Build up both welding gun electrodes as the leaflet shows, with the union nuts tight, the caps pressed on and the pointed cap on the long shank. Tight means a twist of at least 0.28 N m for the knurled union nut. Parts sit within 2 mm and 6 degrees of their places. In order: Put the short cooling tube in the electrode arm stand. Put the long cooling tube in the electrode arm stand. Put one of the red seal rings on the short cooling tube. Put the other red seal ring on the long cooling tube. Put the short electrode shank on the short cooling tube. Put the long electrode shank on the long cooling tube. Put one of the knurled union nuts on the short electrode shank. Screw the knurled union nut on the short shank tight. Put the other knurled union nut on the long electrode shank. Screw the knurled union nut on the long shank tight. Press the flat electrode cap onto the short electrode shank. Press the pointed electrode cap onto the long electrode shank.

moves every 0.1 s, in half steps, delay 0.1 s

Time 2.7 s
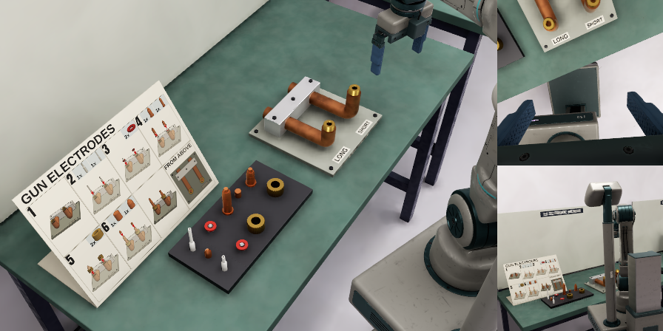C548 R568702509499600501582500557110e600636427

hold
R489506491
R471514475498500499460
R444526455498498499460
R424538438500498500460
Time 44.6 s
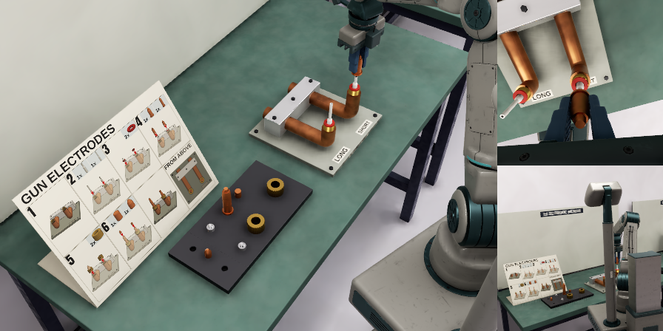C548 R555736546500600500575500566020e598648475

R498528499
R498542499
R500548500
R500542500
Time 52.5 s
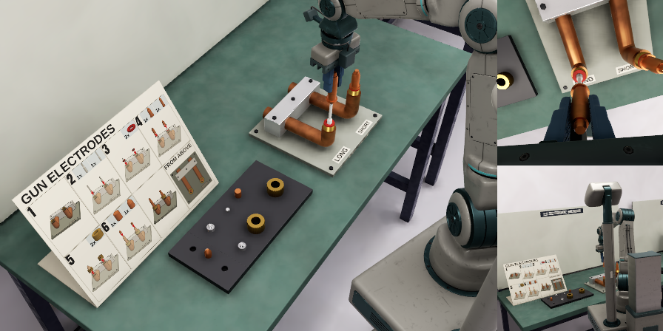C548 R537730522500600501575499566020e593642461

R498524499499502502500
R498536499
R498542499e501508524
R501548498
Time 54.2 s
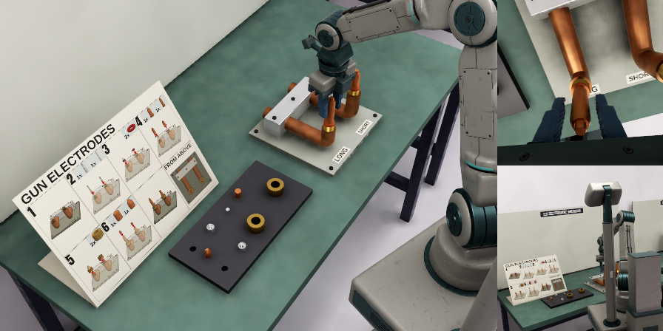C548 R537749522500600500575500566036e591646469

R500452500500500500523
R495422496
R491408489
R475428474
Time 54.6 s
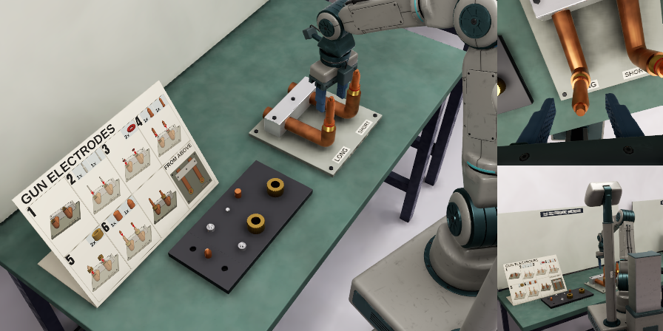C548 R537740521500600500576500565059e592644465

R459466455
R441516437
R433552428
R430576422
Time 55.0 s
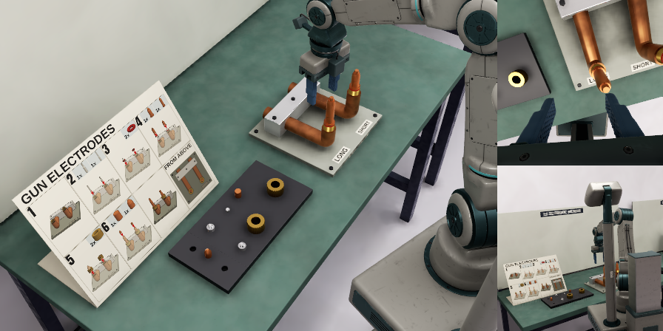C548 R527733511500600500576500566059e589642460

R430580422
R433584422e453524531
R434588426e447528534
R442594435
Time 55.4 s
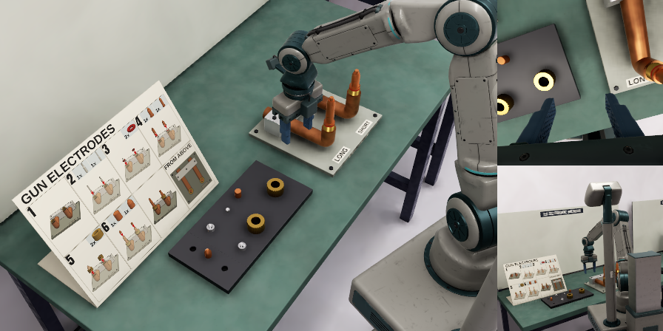C548 R513750495500600500576500565059e579647466

R452594446
R470580464
R484560481
R495532493
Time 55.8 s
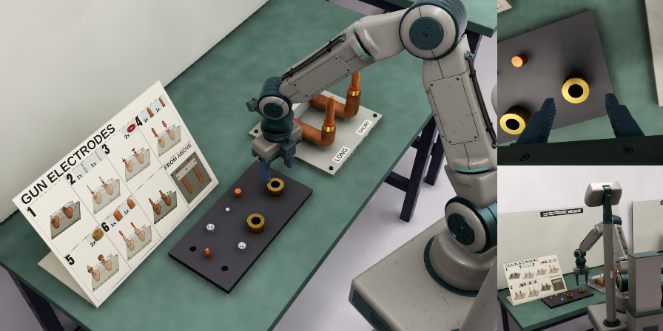C548 R504767486500600500576500565059e569652470

hold
R502500501
hold
hold
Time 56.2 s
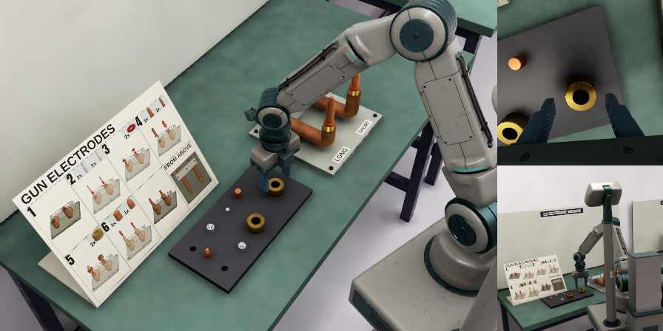C548 R503771485500600500576500565059e567654471

hold
R499510502
R497522503
R497528503
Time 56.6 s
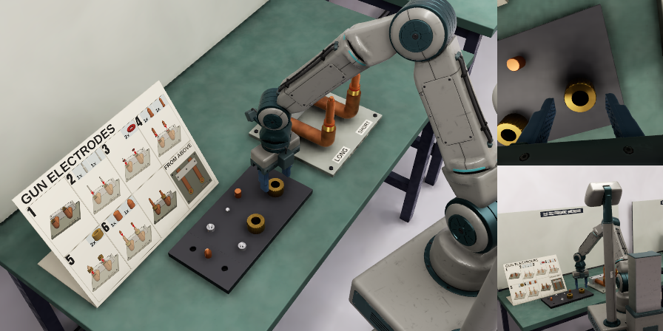C548 R503773486500600500576500565059e566655472

R500524500
hold
R500504500
hold
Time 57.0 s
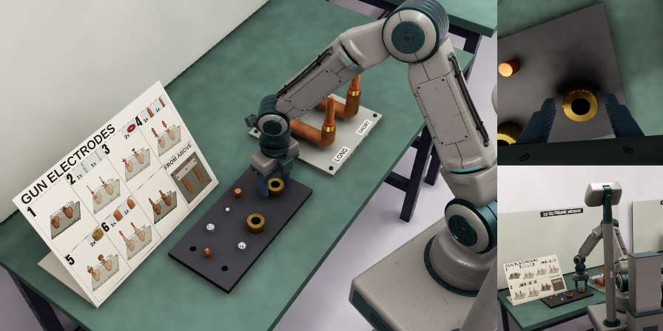C548 R503776486500600500576500565059e564656473

R502500501500498500460
R500500500500498500460
R500500500500500500460
R500500500500500500490
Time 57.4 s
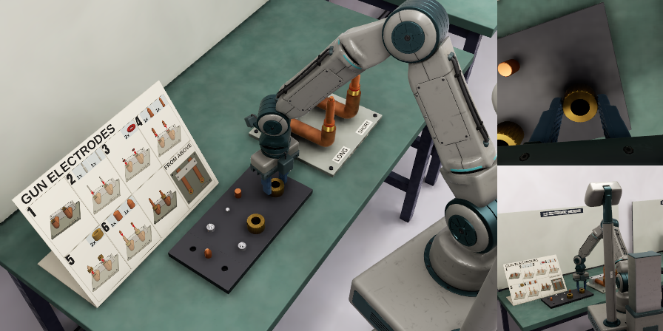C548 R503776486500600500575500566041e564656473

R500500500500500500490
R500500500500500500490
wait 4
R502476501500490500500
R502448504500474500500
R505416510500446500500
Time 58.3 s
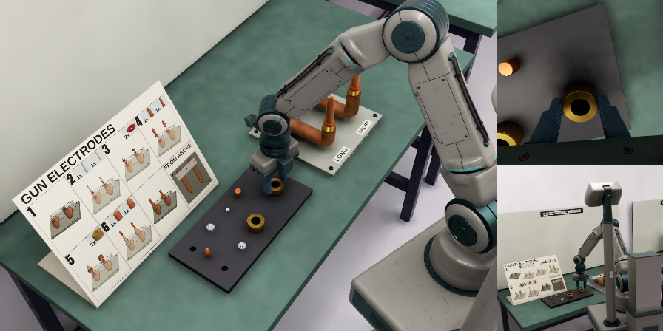C548 R503773486500600500572500570041e567654472

R513396516500422500500e566470493
R522386529500410500500
R533388541500408500500
R544400553497406500500
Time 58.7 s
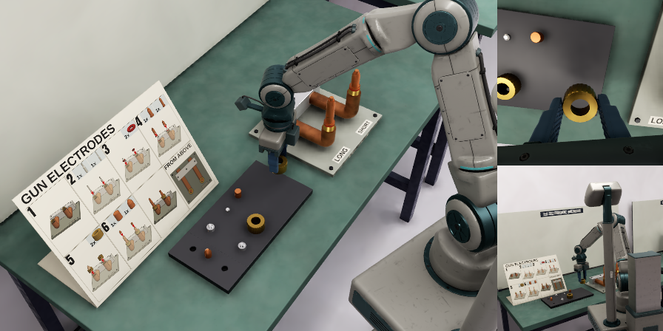C548 R506755489500600500533500594041e578649471

R555412565498406499500
R565428578500406500500
R568440584500406500500e565502519
R573452588500406500500
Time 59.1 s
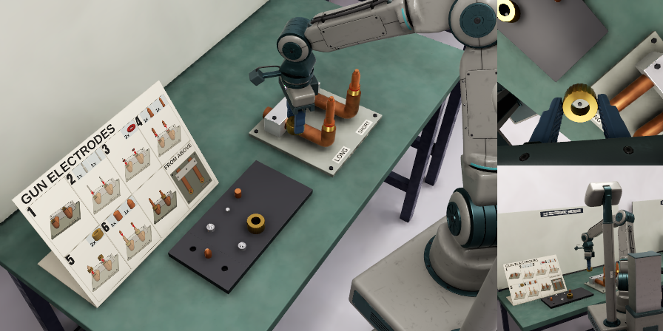C548 R519735504500600500459500591041e595646470

R576462593500406500500
R576468593500406500500
R576470593500406500500
R577474594500406500500
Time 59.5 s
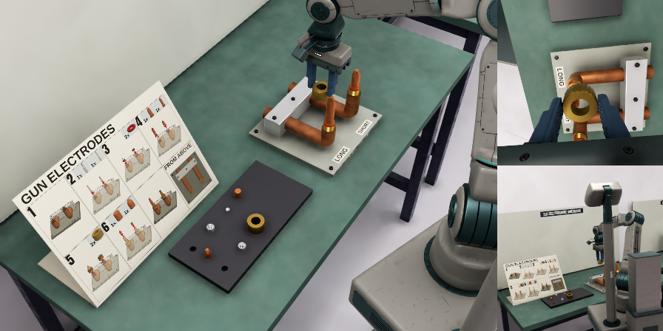C548 R532728520500600500415500553041e605648475

R577480592500406500500
R571496586500406500500e559552558
R563514577500408500500
R543532552500422500500
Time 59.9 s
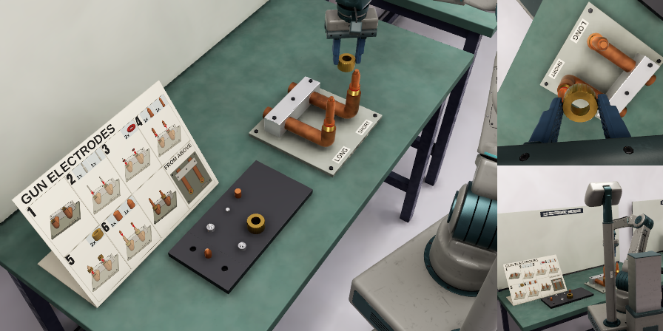C548 R548724539500600500401500489041e618657485

R522536527500438500500
R505524507500464500500
hold
hold
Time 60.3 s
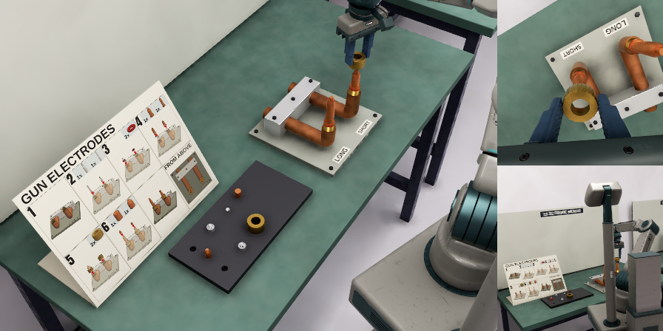C548 R555730546500600500416500446041e624665493

hold
R500500500
R500502500
R503510497
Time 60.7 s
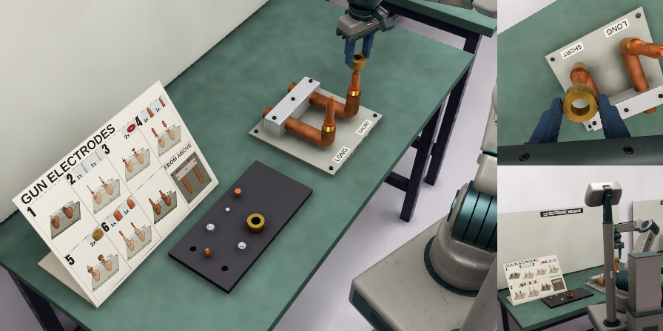C548 R555730546500600500416500446041e624665493

R505518494
R507532495
R501542498
R498550499500498500500
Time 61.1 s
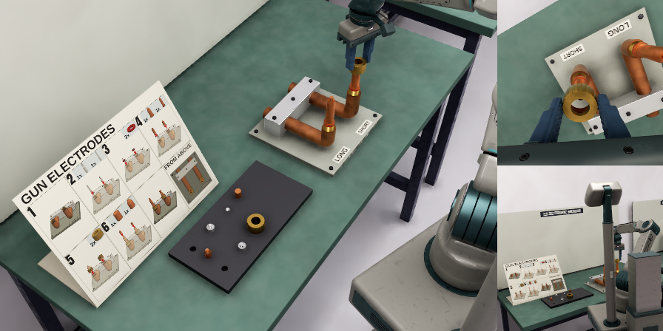C548 R556735546500600500415500447041e625666493

R498550499
R501546498
R500538500
R500528500
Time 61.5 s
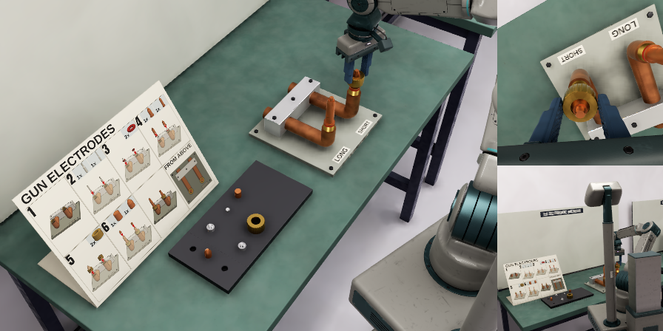C548 R555744545500600500416500446041e626668495

R500516500
R500506500
hold
hold
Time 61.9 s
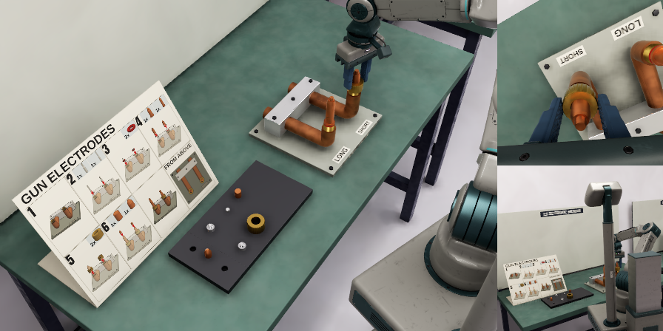C548 R555748546500600500416500446041e626670496

R500504500500548500500e491492495
R500504500500594500500
R499504502501616498500
R499504502500618497500
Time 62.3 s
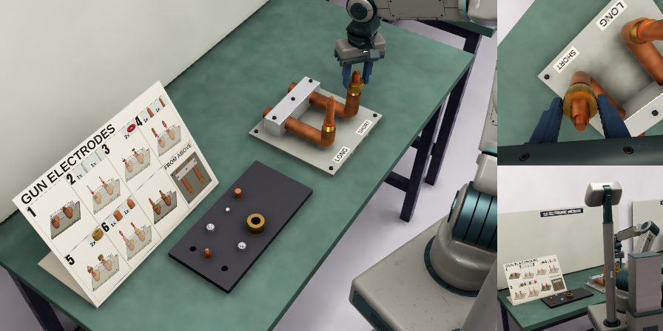C548 R555748546500600500400500495041e622665494

R499504502500618497500
R499504502500618497500e467474480
R500504503501618498500
R500504503500618497500
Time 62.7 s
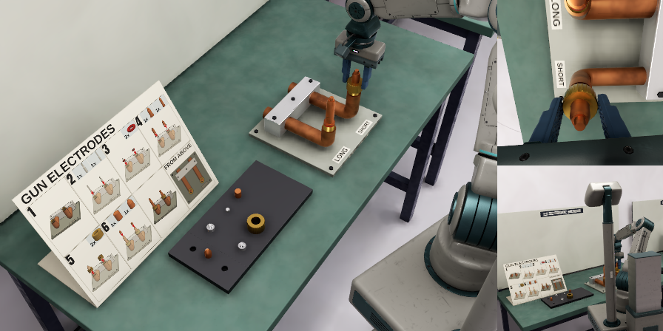C548 R555748546500600500429500571041e615659489

R500504503500618497500
R499502502501618498500
R499502502501618498500e469484484
R499502502500618500500
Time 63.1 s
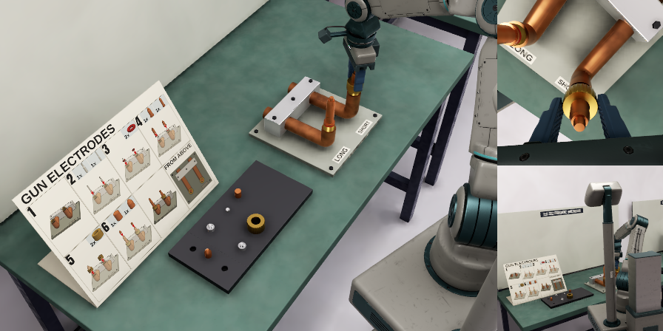C548 R555748546500600500505500600041e608655485

R499502502500618500500
R499502502501618498500
R500502500501618498500
R500502500501616498500
